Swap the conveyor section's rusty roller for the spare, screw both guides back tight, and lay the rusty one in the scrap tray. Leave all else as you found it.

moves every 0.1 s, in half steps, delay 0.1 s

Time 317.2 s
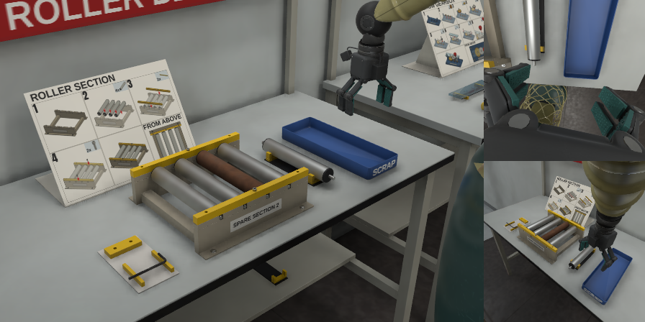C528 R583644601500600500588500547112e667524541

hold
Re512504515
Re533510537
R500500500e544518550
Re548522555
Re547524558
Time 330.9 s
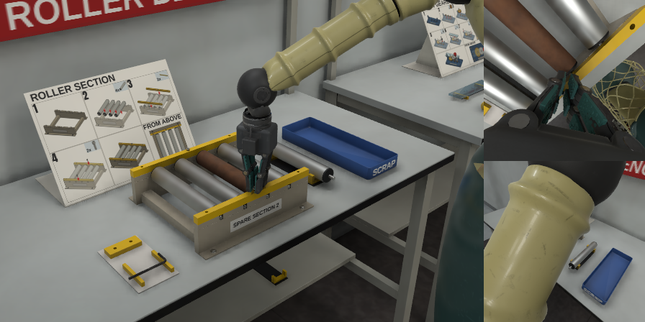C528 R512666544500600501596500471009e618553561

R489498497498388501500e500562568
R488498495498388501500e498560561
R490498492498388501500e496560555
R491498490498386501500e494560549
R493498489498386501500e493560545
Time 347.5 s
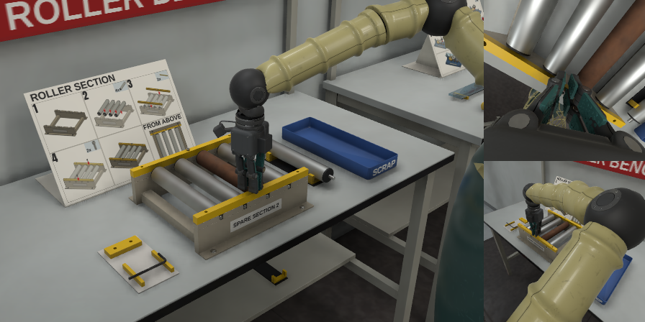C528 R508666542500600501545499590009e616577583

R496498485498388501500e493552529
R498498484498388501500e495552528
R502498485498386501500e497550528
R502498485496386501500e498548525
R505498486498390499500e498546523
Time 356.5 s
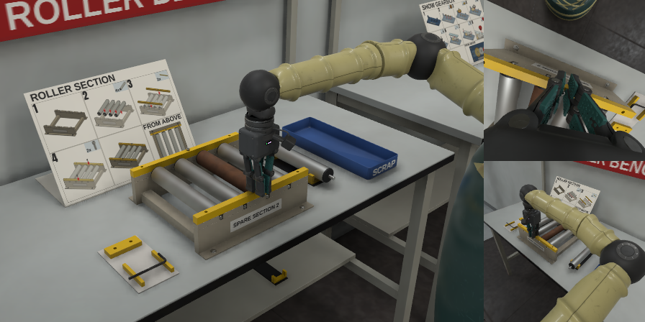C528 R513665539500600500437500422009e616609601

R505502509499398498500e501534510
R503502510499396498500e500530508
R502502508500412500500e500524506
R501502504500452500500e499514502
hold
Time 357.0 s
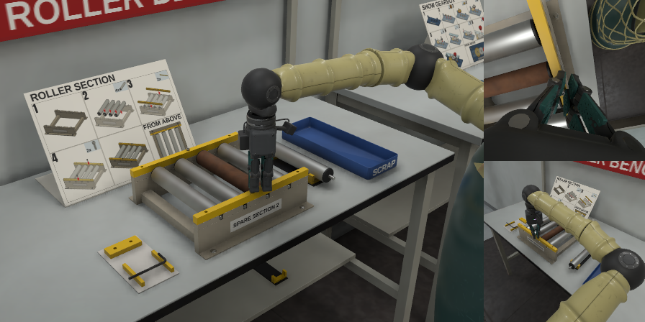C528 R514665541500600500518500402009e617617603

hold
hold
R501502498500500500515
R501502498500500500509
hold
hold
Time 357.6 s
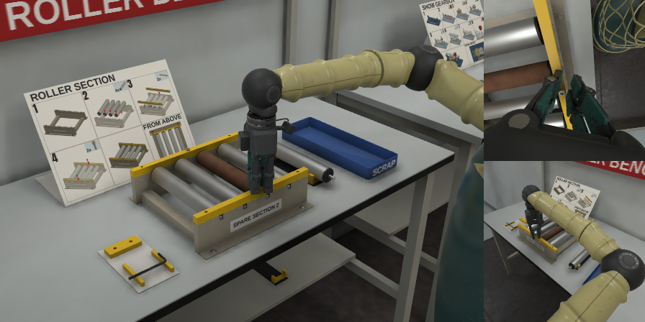C528 R514665541500600500520500402022e617618603

R499498498499516498500
R500498494500554500500e497486495
R499498490500586500500e498480494
R499500488500598500500e498476492
R495500489500602500500e497468488
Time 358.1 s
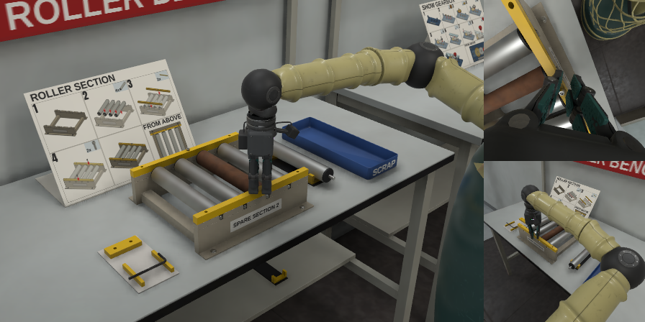C528 R514665540500600500484500401018e617615603

R493500489500604500500e497468488
R494500491500604500500e494470487
R490500494500604500500e496468486
R489498497500604500500e496466485
R489498497500606500500e496466485
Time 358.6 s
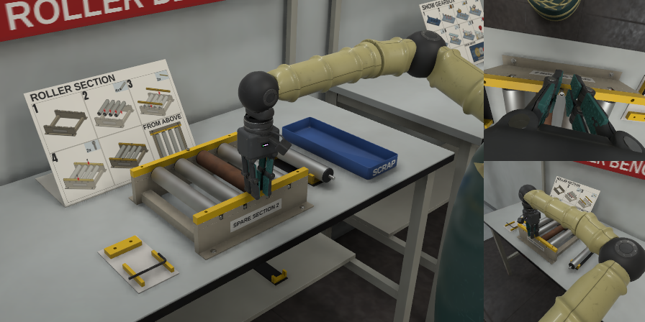C528 R512666537500600500410500457018e615606599

R490500501500608500500e498466484
R488500501500608500500e498466484
R489498505500608500500e499462482
R489498505500608500500e501460481
R492500508500610500500e504460482
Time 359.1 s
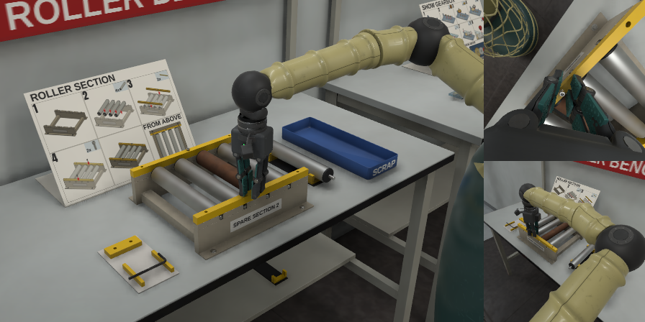C528 R509666537500600500410500544018e614597594

R494500510500610500500e503458481
R497500511500608500500e505458480
R499498511500600500500e507460481
R500498508501564502500e505474488
hold
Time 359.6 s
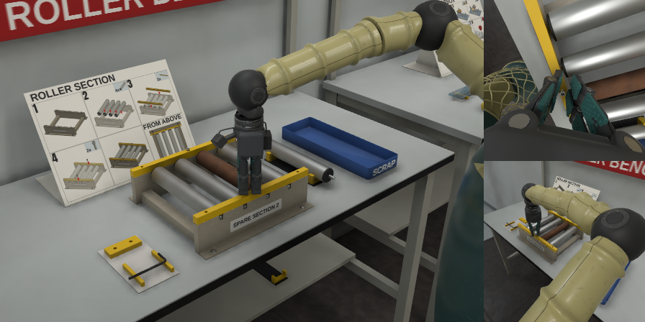C528 R507666540500600500499500600018e615586589

R500500500500504500500
hold
hold
R500500500500498500482
hold
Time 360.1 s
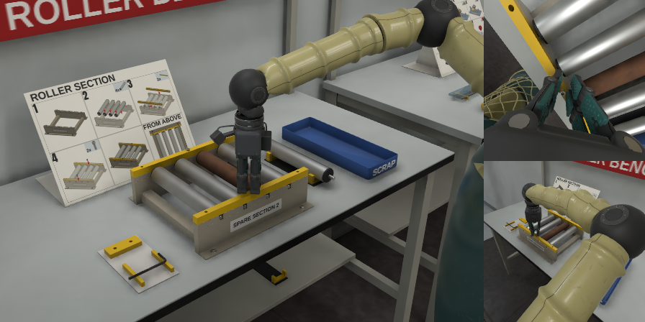C528 R507665541500600500510500600018e616585589

hold
hold
hold
hold
hold
hold
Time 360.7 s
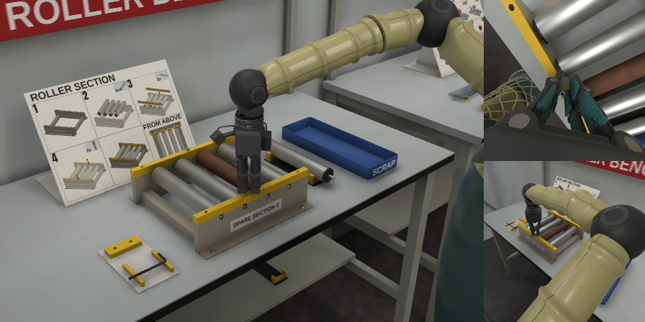C528 R507666541500600500509500600010e616585589

R499498498500494500500
R500498494500456500500e496518509
R501500489500414500500e494536518
R503500489500394500500e496544522
R505500488500392500500e495544520
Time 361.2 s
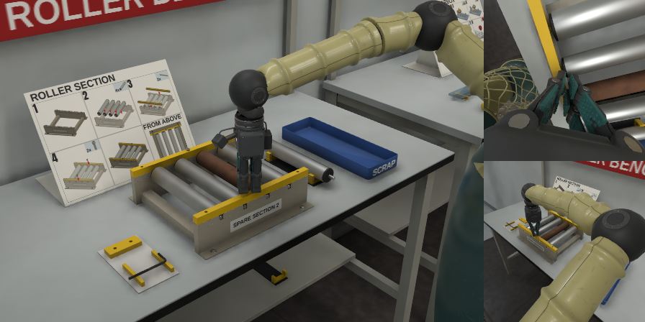C528 R507666540500600500486500599009e615588590

R508500490500392500500e497544521
R508500492500390500500e499542521
R509500495499390498500e501542520
R510502497498392499500e503540518
R510502499498394501500e503540518
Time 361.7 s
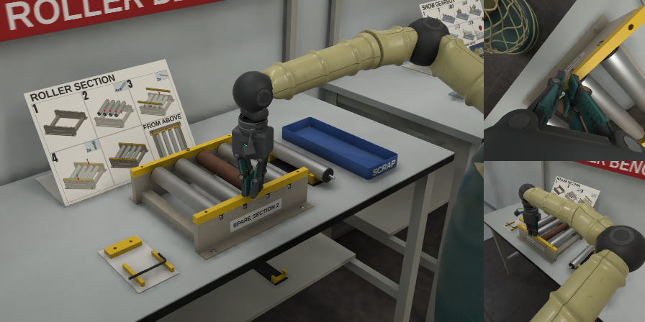C528 R510666537500600500405500530009e614600596

R511502501500394500500e505538517
R509502504500396500500e505538517
R508502506500396500500e504534515
R508502508500396500500e504532514
R506502509500396500500e503532512
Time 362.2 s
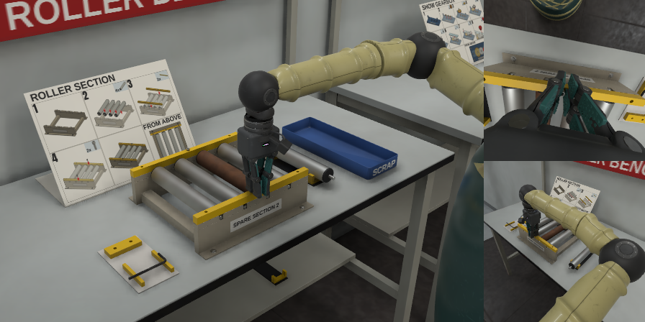C528 R513666538500600500422500437009e616609600

R505502509500396500500e503530510
R501502510500396500500e500530508
R501502510502398499500e498530507
R498502507502430499500
R499502502500472500500
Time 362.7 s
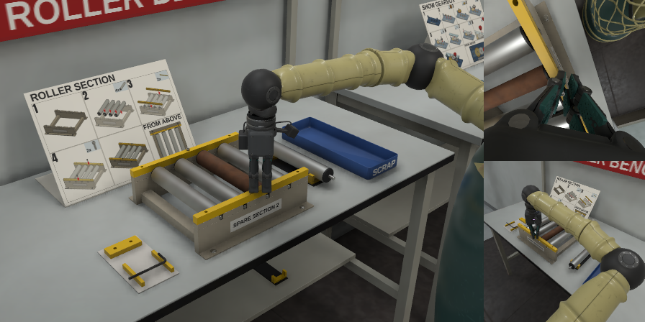C528 R514666541500600500507500400009e616617603

hold
hold
R499502498500500500519
hold
R500502500
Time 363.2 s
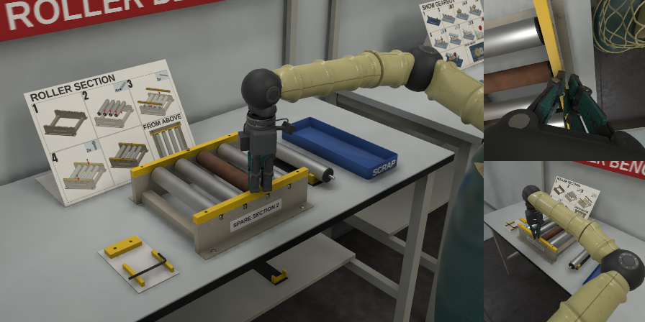C528 R514666541500600500520500402012e617618603

hold
R500502500500508500500
R498502501500528500500
R498502499500552500500e499488496
R498502499500576500500e499488496
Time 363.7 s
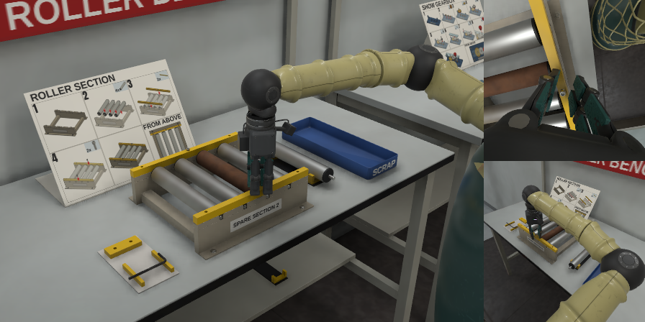C528 R514666541500600500515500401028e617617603

R498502499500594500500
R496500499500602500500e502472493
R496500499500602500500e500474492
R494500500500600500500e500476492
R496500499500600500500
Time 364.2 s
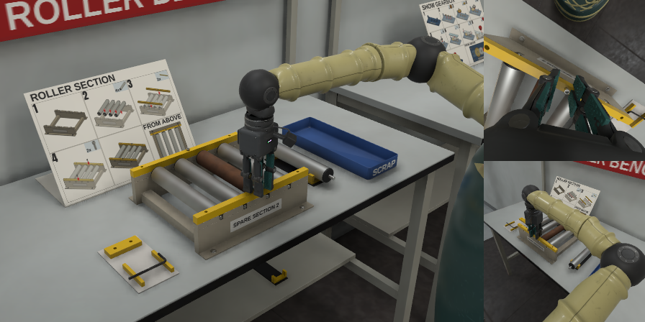C528 R513666541500600500433500426028e617611601

R496500499500602500500e502470491
R496500499500602500500
R496500499500602500500e501468489
R496500499500602500500e501472489
R496500499500600500500
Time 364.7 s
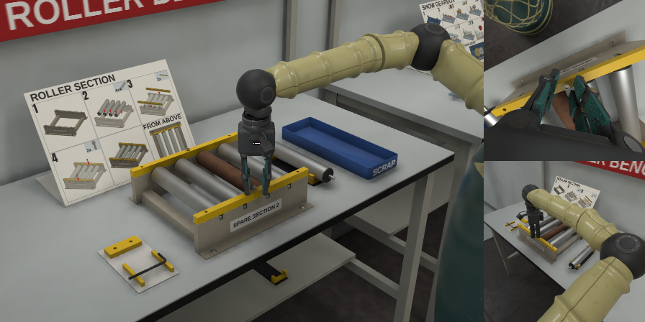C528 R511666541500600500401500511028e617602598

R496500501500592500500e502466485
R498500501500574500500
R498500501500550500500e500484494
R500498500500522500500
R499500498500506500500
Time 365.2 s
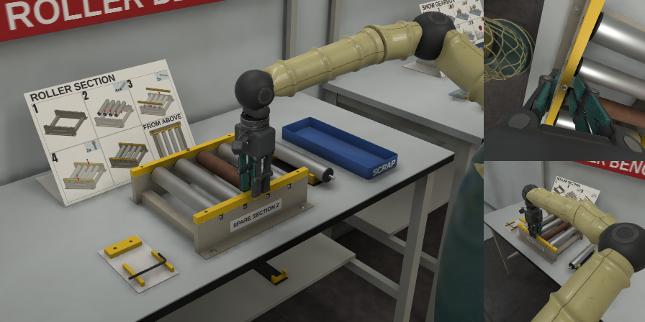C528 R510666541500600500434500575028e617595595

R500502500
R500504500
R500506500
R500508500
R500508500
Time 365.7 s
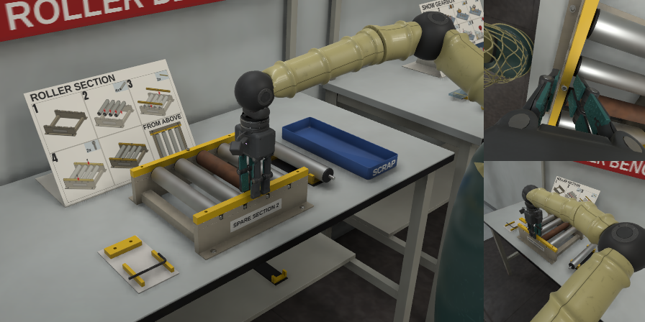C528 R510667541500600500436500577028e617595595

hold
R499502498
hold
hold
R500500500500500500472
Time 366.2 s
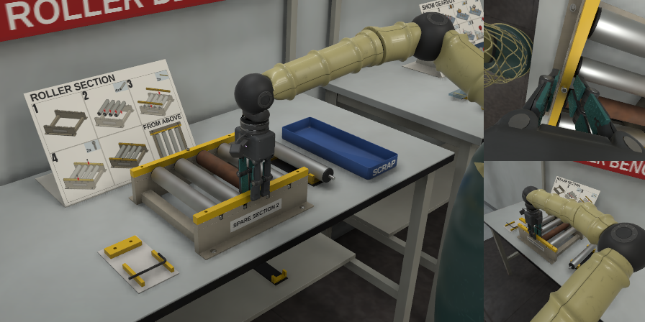C528 R510668541500600500436500577028e617595595

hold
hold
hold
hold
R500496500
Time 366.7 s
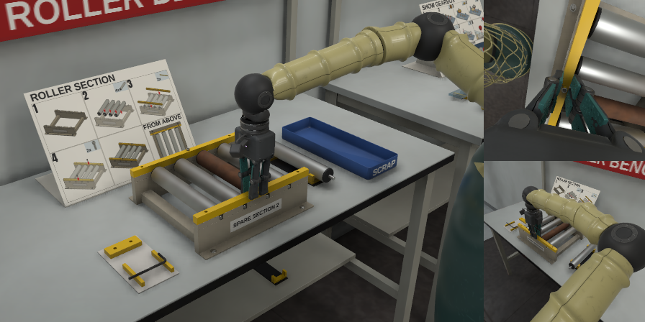C528 R510668541500600500436500577016e617595595

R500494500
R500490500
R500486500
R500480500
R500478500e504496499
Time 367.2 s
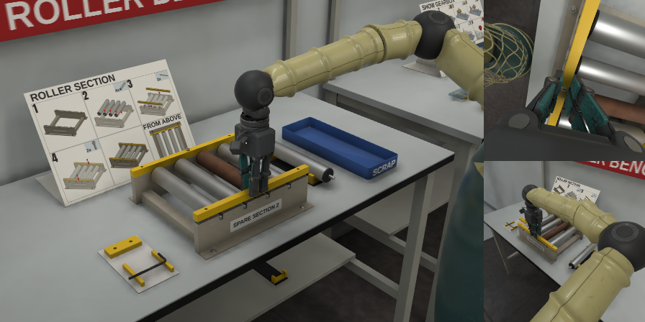C528 R510666541500600500436500577016e617594595

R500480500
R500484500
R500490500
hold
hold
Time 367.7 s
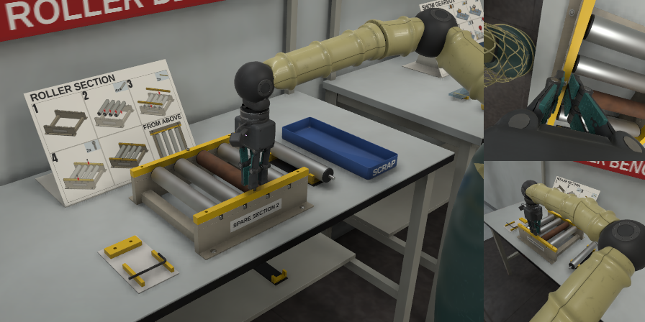C528 R510662541500600500436500577003e618592594

hold
R500500500500500500524
hold
hold
hold
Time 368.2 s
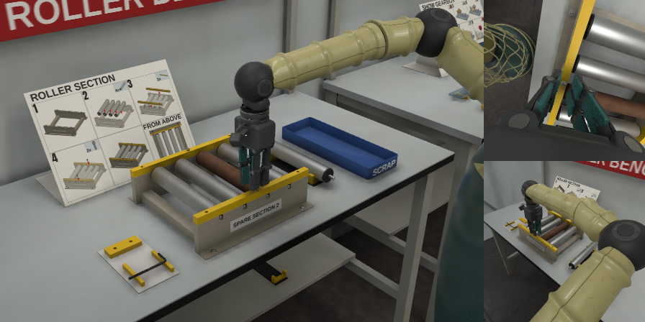C528 R510662541500600500436500577025e618593594

hold
R499502498
R499506498
R500514500
R500518500
R498516499500520500500e496502499
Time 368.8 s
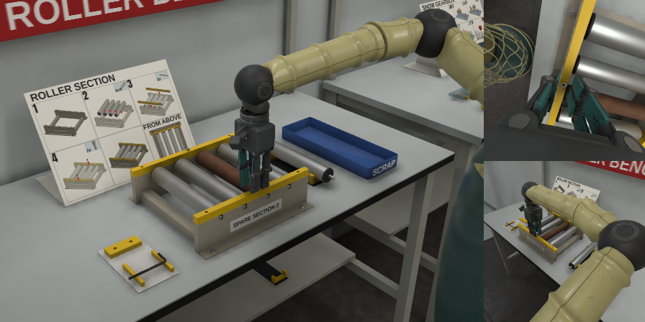C528 R510664541500600500436500577024e617593594

R491510498500546500500e494492491
R487504497500564500500e491480484
R486502495500574500500e492472479
R489500497502566499500e493474481
R493500498500548500500
